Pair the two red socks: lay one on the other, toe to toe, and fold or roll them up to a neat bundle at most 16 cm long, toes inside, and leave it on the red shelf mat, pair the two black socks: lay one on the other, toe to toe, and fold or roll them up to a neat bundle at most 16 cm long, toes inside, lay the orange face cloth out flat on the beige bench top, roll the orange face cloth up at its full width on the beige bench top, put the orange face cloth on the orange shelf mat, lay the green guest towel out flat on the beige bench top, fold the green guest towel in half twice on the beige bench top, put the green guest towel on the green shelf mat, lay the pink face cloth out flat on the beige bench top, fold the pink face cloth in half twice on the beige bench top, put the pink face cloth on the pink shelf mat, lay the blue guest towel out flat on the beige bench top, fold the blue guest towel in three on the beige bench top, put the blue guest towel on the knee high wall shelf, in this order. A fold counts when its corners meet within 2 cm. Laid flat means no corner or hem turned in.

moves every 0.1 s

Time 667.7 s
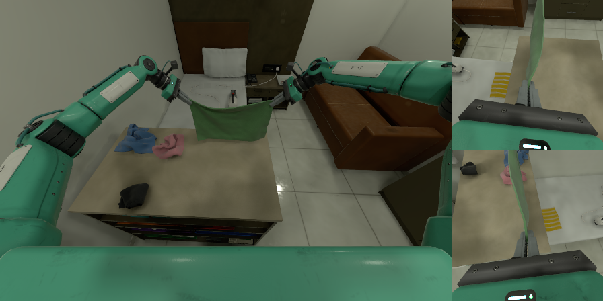C548 R550601407436575516505483598004e619533315 L456601411565576511496518402003e382571321 E500550

R499518477502498499500 L498518477502502501500
R499517477503498498500 L499517478504503502500e485508488
R500516477505498497500 L499515478505503502500e485506488
R499514477505498497500 L499514476505503502500
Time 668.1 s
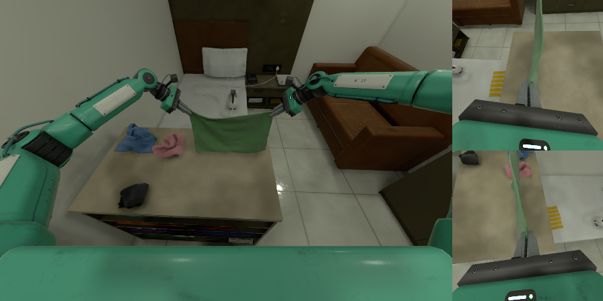C548 R549608397438576519501477597004e624534310 L455608401563577513492523403003e374574314 E500550

R499514477505497497500 L499515476505502502500
R499516476504497497500e510506493 L498516476505502503500
R499518475505497496500e510507492 L498518476505503503500
R498520473506497496500e510508491 L499519474506504503500
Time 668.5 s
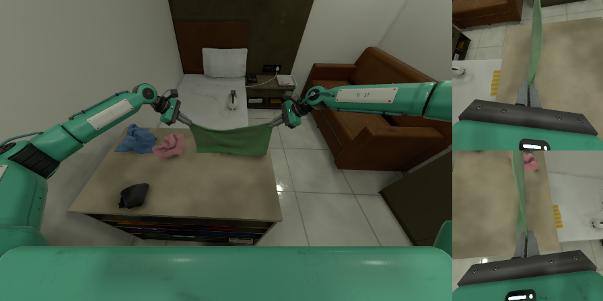C548 R549616387442578522496470595004e629534306 L455616391560578517487530406003e367577308 E500550

R498521472506497496500e512512491 L498522472507504504500
R498521472506497496500e512514491 L498521472507503504500
R498522471507496496500e511515491 L499522471507503503500
R499522471507496496500e511517490 L500523471507504503500
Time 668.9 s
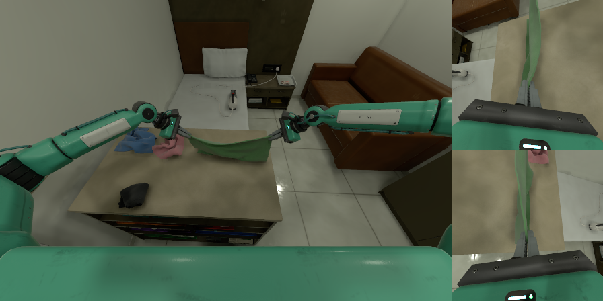C548 R548626376445579527489461592004e635539301 L454626380557579523481539410003e360580299 E500550

R499520472507497496500e511516490 L499521472507504503500
R499521471506497496500e510517491 L498522472506503504500
R499522471506497496500e510520490 L498522472507503504500
R499522471507497496500e510525489 L499522471507504503500
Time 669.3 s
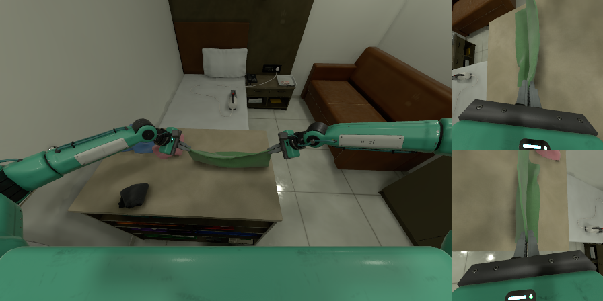C548 R547635364449580532483454587004e640546296 L453636368554579528474547416003e355582292 E500550

R499521471507497496500e511527487 L499521471507504503500
R499520472507497496500e508523489 L499519472507503504500e496502491
R499521472507496495500 L499521471507503504500e493507486
R498519472507496496500 L499520472507503503500
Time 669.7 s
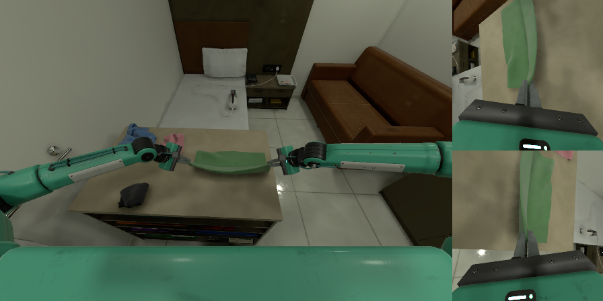C548 R547644352452579538475446581004e644556290 L453645356551579534468554422003e351584285 E500550

R498520472507497496500e507529485 L498520472507503503500
R498521471506497496500e507535481 L499520472507504504500
R499520472506497496500e506535479 L499520472507504504500
R500520472507497496500e505532478 L499520471507503503500
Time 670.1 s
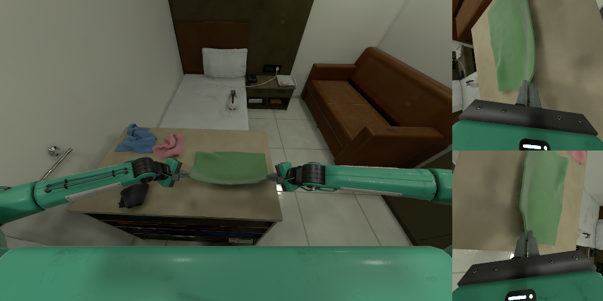C548 R546653342454578542469442575004e647570282 L453653346549578538461559429003e348587278 E500550

R500520472507497496500e504531477 L499519471507503503500
R499517474507497496500e502528478 L498517473507503504500
R499513479505497497500e501522482 L498513479505502503500
R499509484503498498500e500515487 L499509485503502502500
